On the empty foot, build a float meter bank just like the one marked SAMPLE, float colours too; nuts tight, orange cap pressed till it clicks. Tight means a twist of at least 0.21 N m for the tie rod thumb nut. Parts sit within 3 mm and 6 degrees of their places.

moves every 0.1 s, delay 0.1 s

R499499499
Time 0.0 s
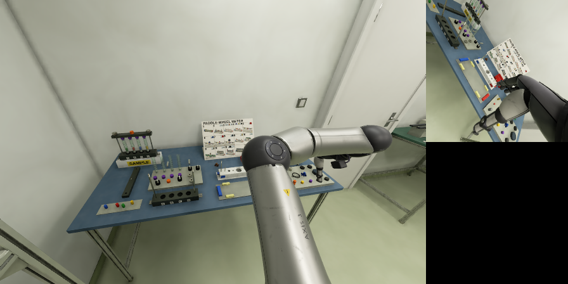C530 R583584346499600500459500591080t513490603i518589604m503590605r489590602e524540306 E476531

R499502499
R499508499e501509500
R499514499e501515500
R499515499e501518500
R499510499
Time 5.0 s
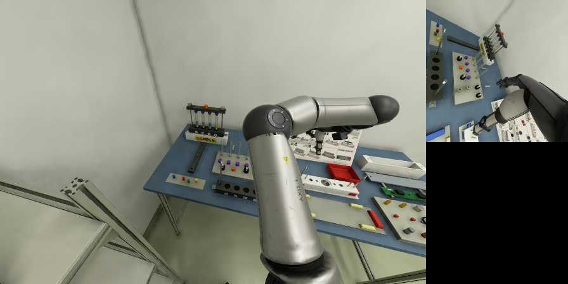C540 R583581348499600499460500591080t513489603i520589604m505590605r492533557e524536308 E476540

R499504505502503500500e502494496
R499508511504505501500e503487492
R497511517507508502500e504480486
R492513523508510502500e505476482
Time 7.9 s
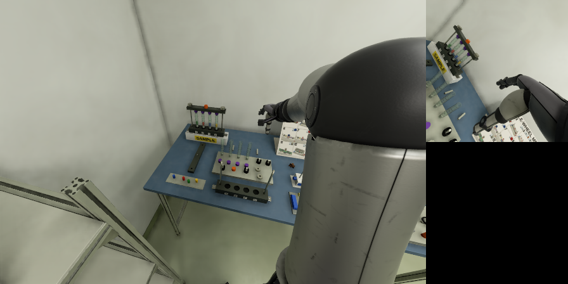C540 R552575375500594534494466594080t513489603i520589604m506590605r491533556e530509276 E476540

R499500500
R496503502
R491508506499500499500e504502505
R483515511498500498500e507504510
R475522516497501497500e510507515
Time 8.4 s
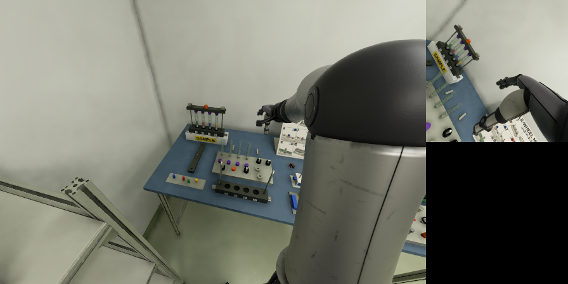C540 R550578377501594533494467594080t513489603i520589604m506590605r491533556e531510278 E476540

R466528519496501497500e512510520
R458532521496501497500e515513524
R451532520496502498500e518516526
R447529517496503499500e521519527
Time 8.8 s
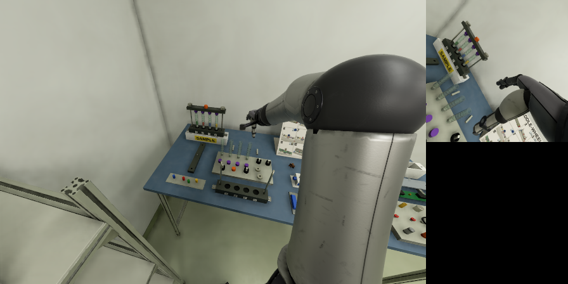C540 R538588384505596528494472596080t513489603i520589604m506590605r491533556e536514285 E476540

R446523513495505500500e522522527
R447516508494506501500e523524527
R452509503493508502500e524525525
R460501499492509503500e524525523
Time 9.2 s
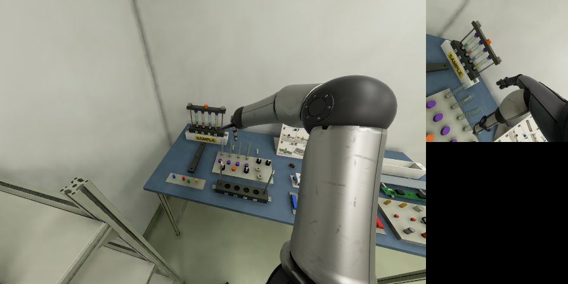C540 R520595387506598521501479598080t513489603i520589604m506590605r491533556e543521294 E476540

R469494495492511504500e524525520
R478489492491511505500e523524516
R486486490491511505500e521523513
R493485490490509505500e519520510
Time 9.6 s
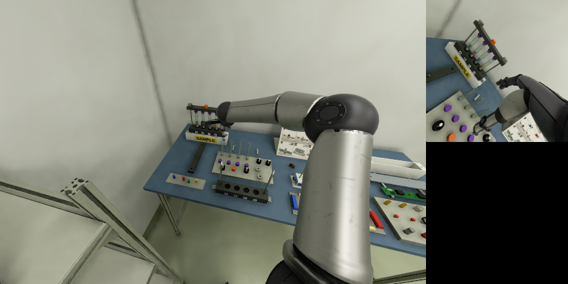C540 R512593386504599512512488598080t513489603i520589604m506590605r491533556e549528299 E476540

R498486490491508504500e516517508
R501488491493506503500e513513505
R501491493495505502500e509509503
R501494496
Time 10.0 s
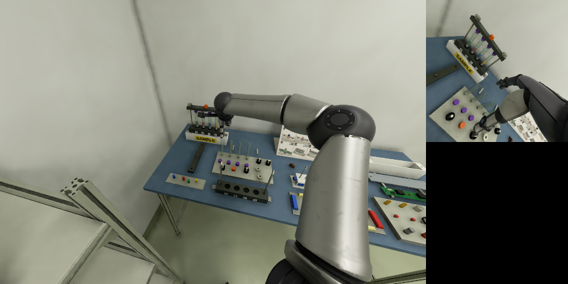C540 R511589382499600502522499597080t513489603i520589604m506590605r491533556e555534302 E476540

hold
hold
hold
R500487498500495500500
R500476498500490500500t500504501i500494501m500496500
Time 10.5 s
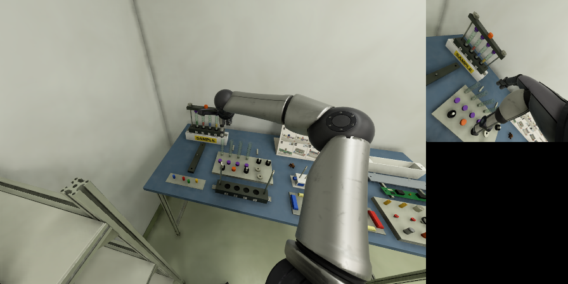C540 R511588382499600500523500597080t513489603i520589604m506590605r491533556e556535302 E476540

R500470498500488500500t500512501i500485501m500488500
R499475498500489500500m500488500
R499486498500492500500t500512500i500489500m500488500
R499498498500492500500t500511500i500490500m500488500
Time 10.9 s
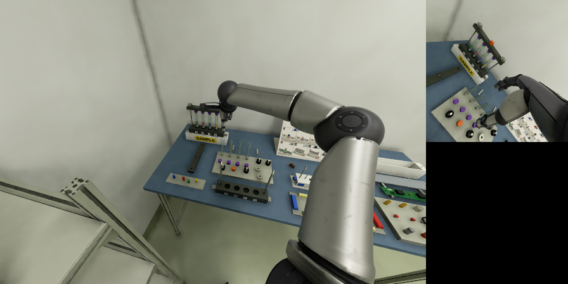C540 R511580382499600500511500599063t513501604i520575605m505578605r491533556e558534301 E476540

R500514498500489500500t500506500i500495500m500490500
R501529498500485500500t500506500i500496500m500495500
R501541497500481500500t500501500i500499500m500499500e520522504
R501548498500479500500t500508499i500495499m500497499r500501499e521526505
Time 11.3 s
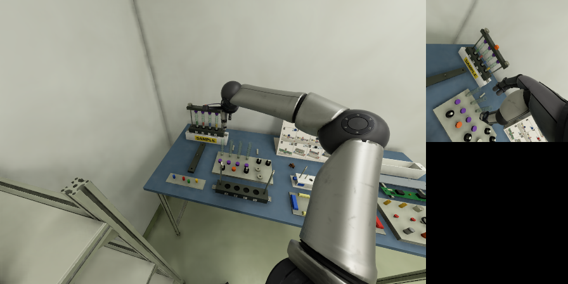C540 R512585381499600500498500600045t513510605i520567605m505568605r491533556e562538301 E476540

R501551497500477501500t500503500i500499500m500499500
R500552498500477501500t500506500i500497500m500496500
R499552497500477501500t500499500i500501500m500500501
R499551498500477500500m500501500
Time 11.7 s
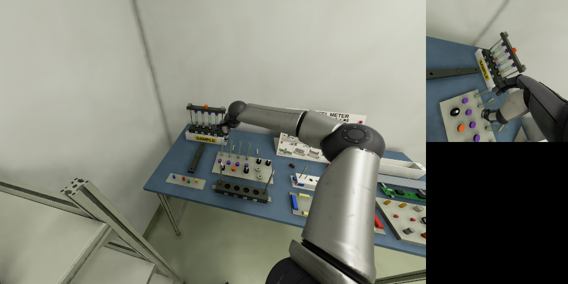C540 R512602381499600499472500596037t513515604i520564605m505565605r491534555e567547303 E476540

R499551498500477500500
R500551499500477500500
R500551499501477500500
R500551499501476500500
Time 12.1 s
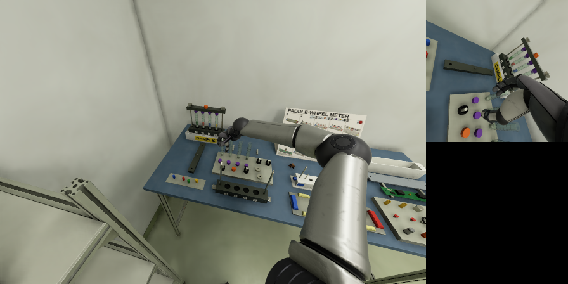C540 R512620381499600499447501585041t513513604i520566605m505566605r491534555e568555306 E476540

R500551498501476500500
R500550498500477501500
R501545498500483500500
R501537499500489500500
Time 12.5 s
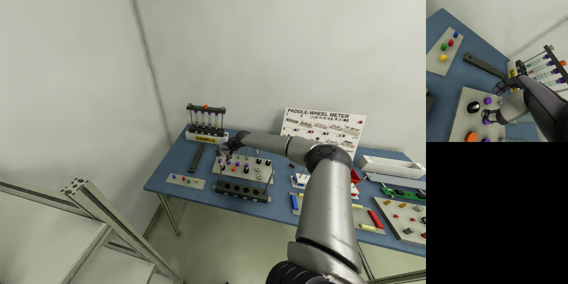C540 R512637381499600498427500568041t513513604i520566605m505566605r491534555e567566309 E476540

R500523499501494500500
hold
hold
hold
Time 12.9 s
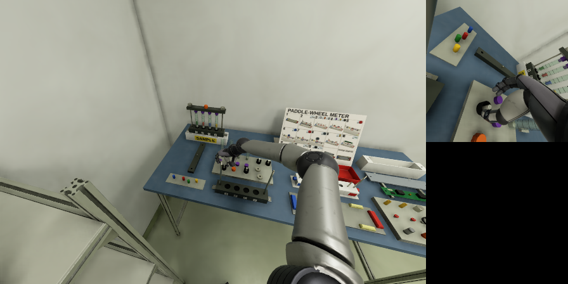C540 R512645381499600499422500563041t513513604i520566605m505566605r491534555e566570310 E476540

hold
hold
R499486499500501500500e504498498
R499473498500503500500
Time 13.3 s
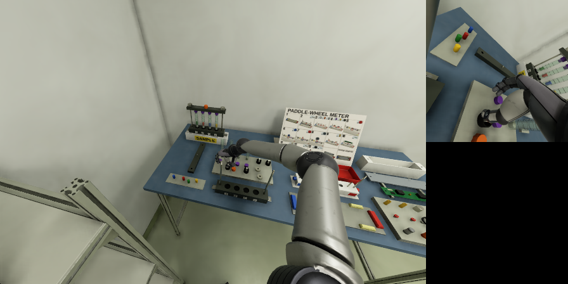C540 R512644381499600499422500563041t513513604i520566605m505566605r491534555e566570310 E476540

R499463498500510500500
R500462498500517500500
R499462499500522500500
R499462500500524500500
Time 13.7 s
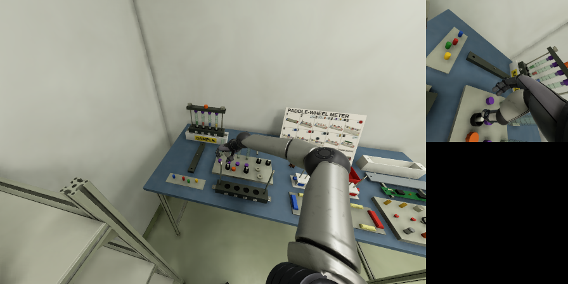C540 R512632381499600499433500574041t513513604i520566605m505566605r491534555e569562308 E476540

R503463500500524500500
R508467500500524500500e502475491
R515478500500523500500e505485492
R520491501500522500500
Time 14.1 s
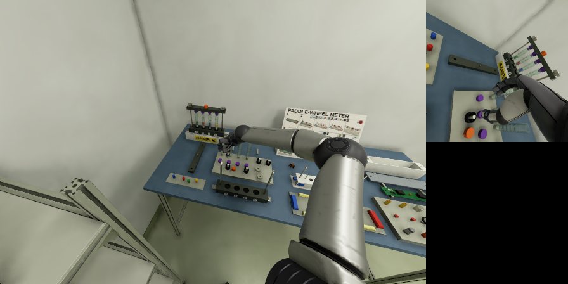C540 R514622381499600499452500588041t513513604i520566605m505566605r491534555e569554306 E476540

R519508502500522500500
R513521502500522500500
R507531501500523499500
R502535500500524499500
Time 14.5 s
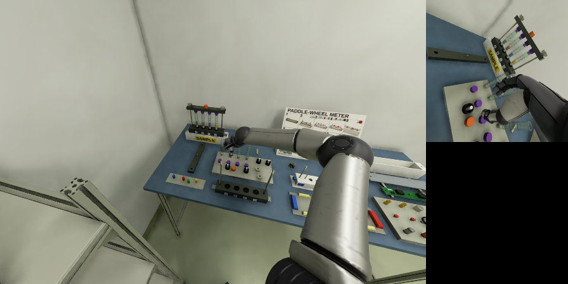C540 R520627382498600500479500598041t513513604i520566605m505566605r491534555e568552305 E476540

R500537499500524500500
R499537499500522500500
R499536499500516500500
R499532499
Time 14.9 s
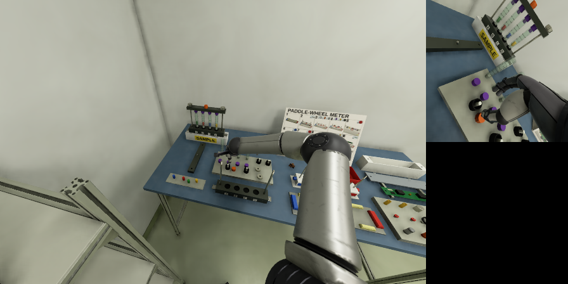C540 R520639381499600500504500600041t513513604i520566605m505566605r491534555e561554310 E476540

R499521499
R499510499
hold
hold
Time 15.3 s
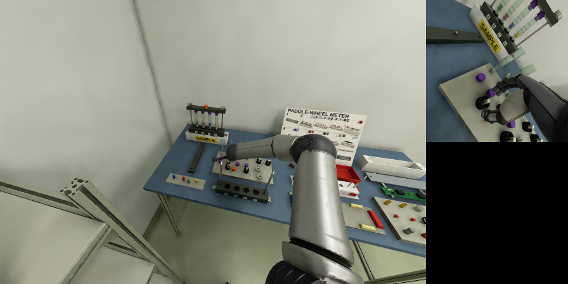C540 R520645381499600500507500600041t513513604i520566605m505566605r491534555e558557312 E476540

hold
R499506499
R498513500t500504500i500496500m500496500
R498518500t500505500i500495500m500495500e497513504
R499518500m500495500e497513504
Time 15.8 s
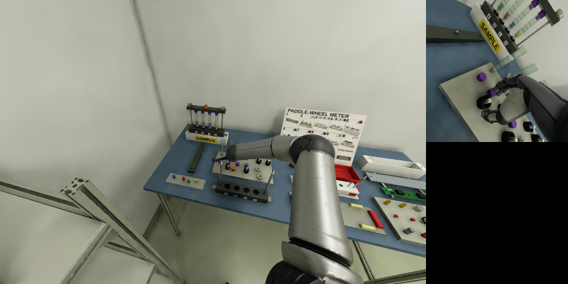C540 R520647382499600500507500600037t513514604i520564605m505564605r491534555e557559313 E476540

R500513499t500504500i500496500m500495500
Rt500503500i500496500m500495500
R499501499t500503500i500496500m500495500
Rt500503500i500496500m500495500
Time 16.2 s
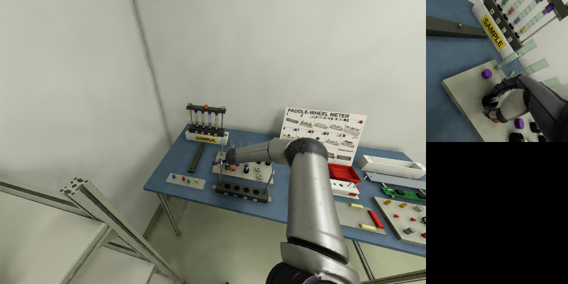C540 R520651382499600500507500600028t513519604i520559605m505559605r491534555e557561313 E476540

Rt500503500i500496500m500495500
Rt500499500i500496500m500500499
Rt500501500i500501500m500499499
Rt501510498i500497499m500495498
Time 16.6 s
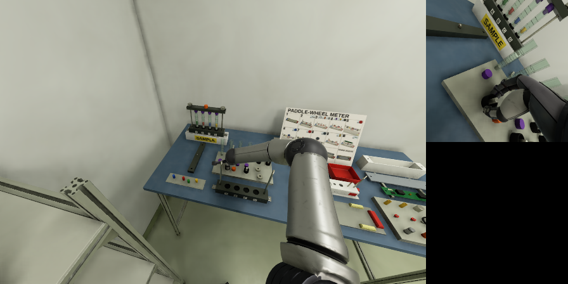C540 R520652382499600500507500600024t513519604i520555605m505556605r491534555e557561313 E476540

Rt501518495i499494498m499491497r500500498
Rt501515496m499493498
R500492498t501516496i499492498m500492497r500500498
R500479497m500491497r500500498
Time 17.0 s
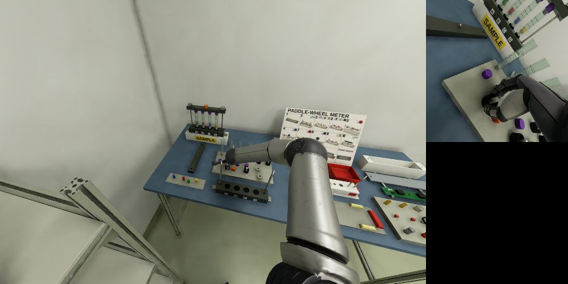C540 R520652382499600500507500600020t513522604i520555605m505555605r491534553e557561313 E476540

R500463494r500500498
R499449489r500500498
R498442483
R497442479t501517495r500500498
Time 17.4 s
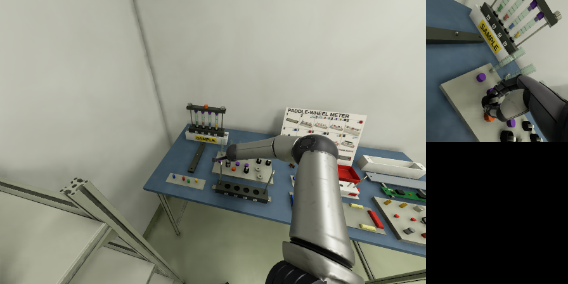C540 R520640380499600500507500600020t513521604i520554605m505554605r491534551e562553309 E476540

R497450475500500500500t501519494i498491497m500490496r500501498e524481479
R496462472t502521493i498490497m500489496r500501498
R495476467t502522492m500489495r500501498
R495490461
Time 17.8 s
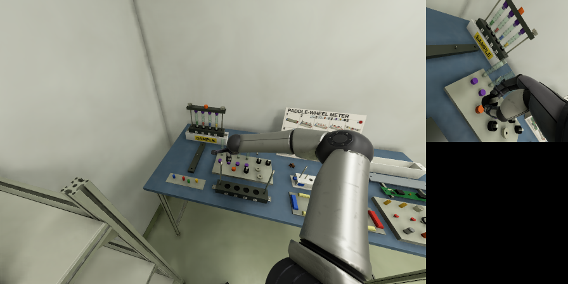C540 R519624372499600500507500600020t513522604i520554605m505554605r491535549e569548303 E476540

R495507457r500501499
R495523455
R495538458
R496549465e501519508
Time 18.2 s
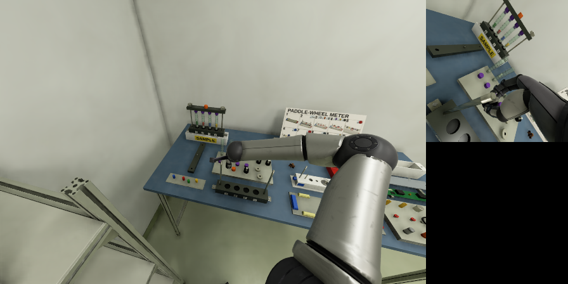C540 R517627358499600501507500600020t513522604i520555605m505554605r491536547e574549300 E476540

R497550475
R498544484
R498531491
hold
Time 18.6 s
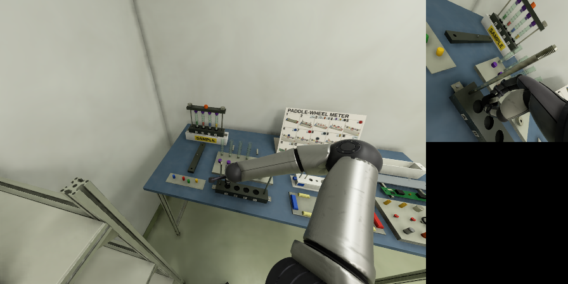C540 R517643350499600500507500600019t513522604i520555605m505554605r491536547e572555304 E476540

R499506498
hold
hold
Rt501521493i499489496m500488495
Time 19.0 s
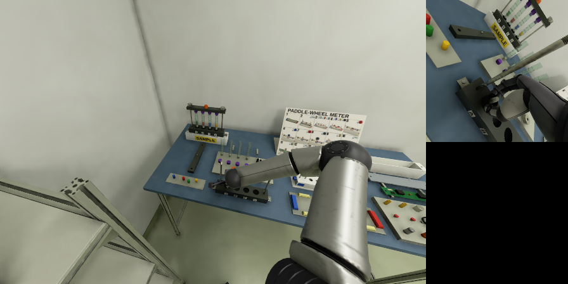C540 R516646349499600500507500600019t513522604i520555605m505554605r491536547e571556305 E476540

hold
R500500500
R501501501
R501503501
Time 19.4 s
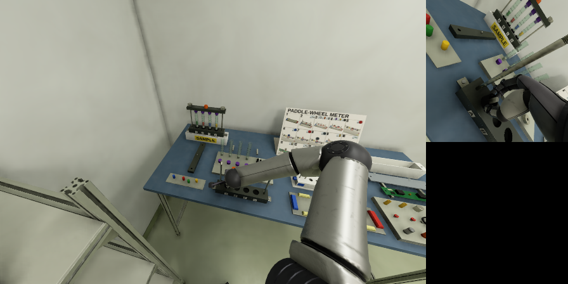C540 R517646350499600500507500600019t513522604i521554605m506554605r491536547e571556305 E476540

R500504500
R499505499
R499505499
R499506499
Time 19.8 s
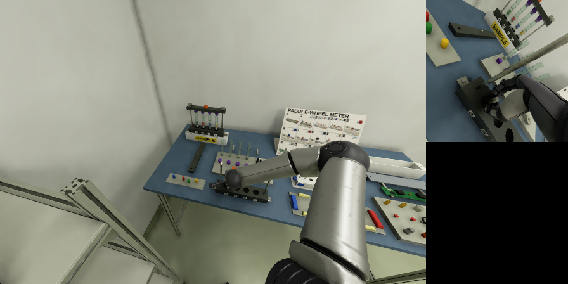C540 R517647350499600500507500600019t512522604i521554605m506554605r491536547e571557305 E476540

R499506499
hold
R499502499
hold
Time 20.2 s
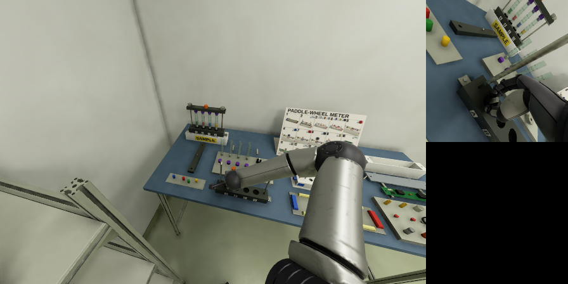C540 R517649350499600500507500600019t512522604i521554605m506555605r491536547e570557306 E476540

Rt503521493
hold
hold
R499499499500499500500t502511497i499495498m499494497
Rt499500500i500499500m500499500
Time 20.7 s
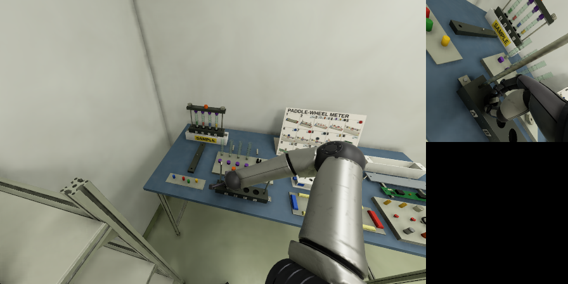C540 R517649350499600500507500600020t513522604i521554605m506555605r491536547e570557306 E476540

Rt500499500i500501500m500501500
Rt500498500i500503500m501503500
Rt500497500i500504500m500504500
Rt500493500i500508500m500509500r500499502
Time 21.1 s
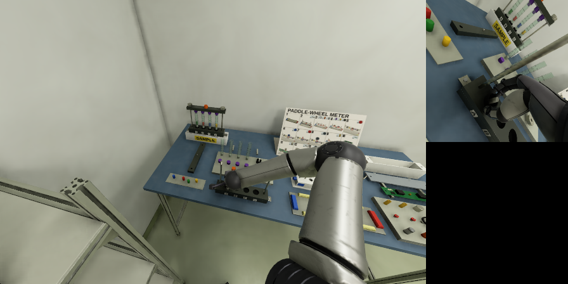C540 R517649350499600500506500600025t512519604i521557605m506557605r491536547e570557306 E476540

Rt500494500i499507500r500498505
Rt500497500m500504500r500498505
Rr500499505
hold
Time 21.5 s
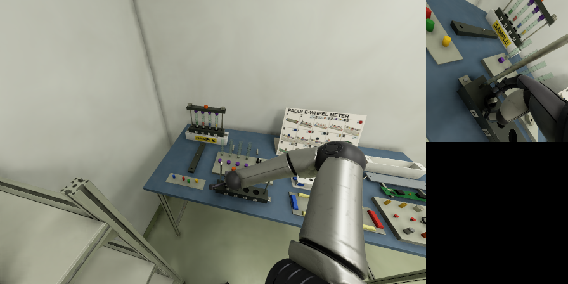C540 R517649350499600500506500600038t512514604i520564605m506565605r491534553e570557306 E476540

Rr500500502
Rm499500500
R500493500r500500501
R502481502500503500500
R509468508500507500500
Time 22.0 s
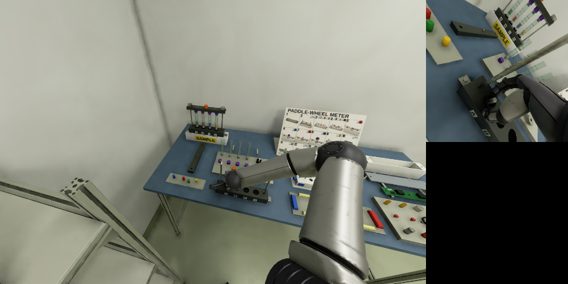C540 R517647350499600500506500600038t512514604i520564605m505565605r491534555e571557305 E476540

R519457517500513500500
R529456526500517500500t501499501i500502501m500502500
R537461534500519500500
R542475538500520499500t500499500i500501500
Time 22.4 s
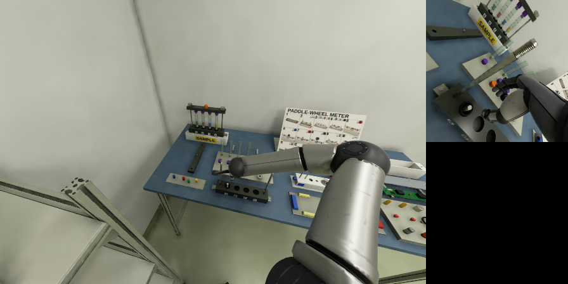C540 R525634358498600500523500597040t513513605i520566606m505566605r491534555e576553300 E476540

R543490540500519499500
R542507538500519499500e495507507
R538523535500519500500
R530533527500517500500
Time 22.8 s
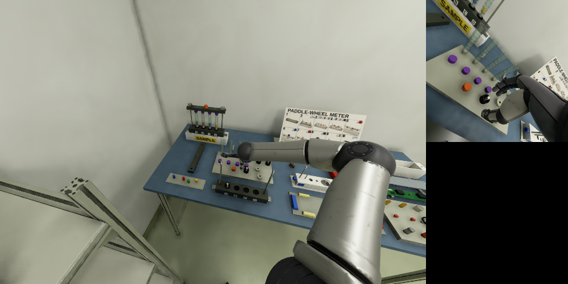C540 R539634371499600500544501590041t512513604i520566605m505567605r491534555e575554301 E476540

R520536518501514500500
R510529508501509500500
R503517502
hold
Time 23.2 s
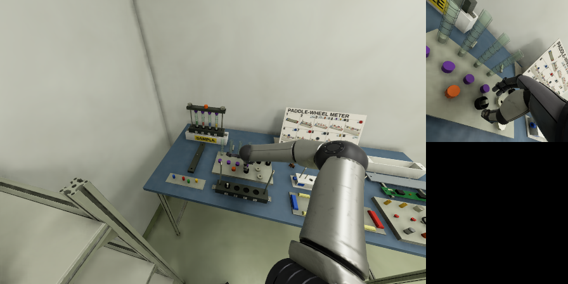C540 R545644375498600500555501583041t512513604i520566605m505567605r491534555e570557306 E476540

hold
R500499499500500499500
hold
hold
R499506500
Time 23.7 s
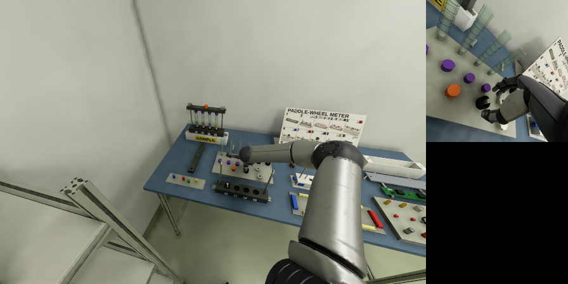C540 R545645375499600500556500583041t512513604i520566605m505567605r491534555e569557306 E476540

R499513501t500504500i500496500m500496500
R499519500t500505500i500495500m500495500
R500519500t500505500i500495500m500495500
R500513499t500504500i500495500m500495500
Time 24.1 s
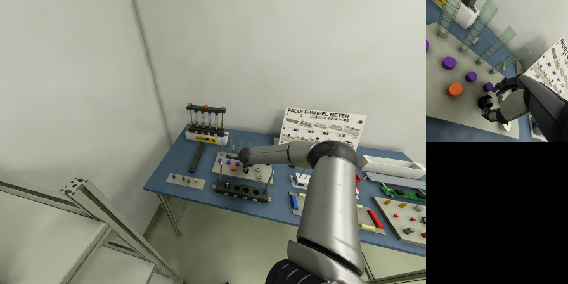C540 R545648376499600500556500583035t512515605i520563605m505563605r491534555e568559308 E476540

Rt500504500i500495500m500495500
Rt500504500i500495500m500495500
Rt500504500i500495500m500495500
Rt500500499i500495500m500494500
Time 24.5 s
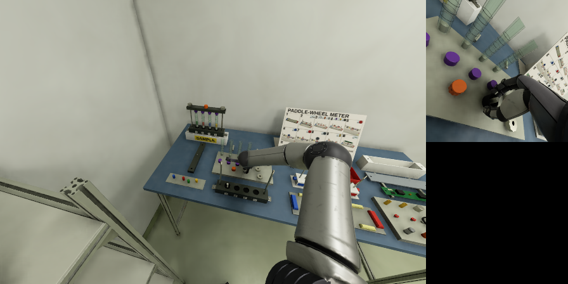C540 R545652375499600500556500583024t513520605i520556605m505557606r491534555e567560309 E476540

Rt500505499i499498500m500498499
R499500499t501515496i499495498m500495497r500500498
Rt502524493i499492497m500492496
Rt503525491i499490496m500489495r500500498
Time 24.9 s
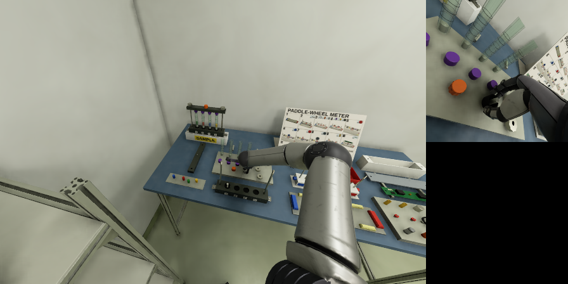C540 R545652375499600500556500583021t512521604i520555605m505556605r491534554e566560309 E476540

Rt503524492i498489496m500488495r500500498
R499492498500499500500r500500498
R498480497500497500500r500500498
R495467492500494500500r500500498e519489485
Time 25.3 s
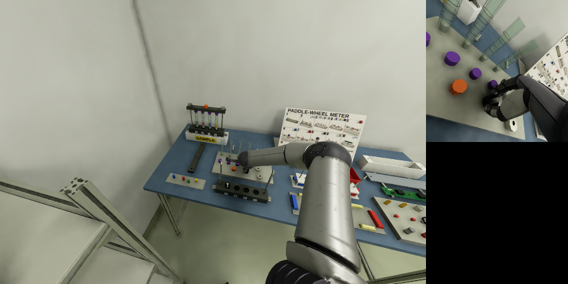C540 R545651375499600500555500583020t513522604i520554605m506556605r491534552e568559308 E476540

R490456483500490500500
R485453475500488500500i499489497r500501498
R481457470500487500500
R479468467500487500500
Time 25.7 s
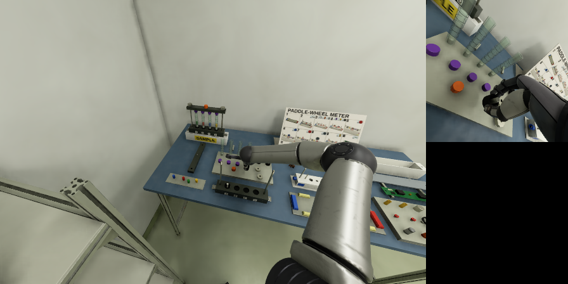C540 R541637370499600501546500589020t513522604i520554605m506556605r491535549e576555300 E476540

R478480465500488500500m499488495r500501498
R477494462500488500500
R475508459499488500500
R476520460499487500500
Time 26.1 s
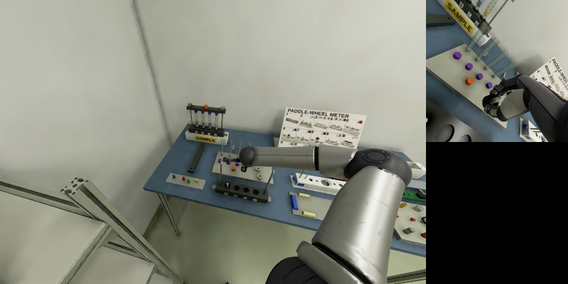C540 R534631359499600501532500595020t513522604i520554605m505556605r491536547e582555295 E476540

R479529466500488500500
R485533475500489500500
R491532485500491500500
R495525492
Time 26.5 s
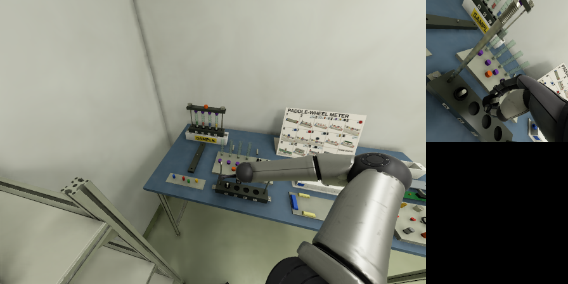C540 R528641348499600500519500598020t513522604i520554605m505556605r491536547e581558297 E476540

R497515497500497500500
hold
hold
hold
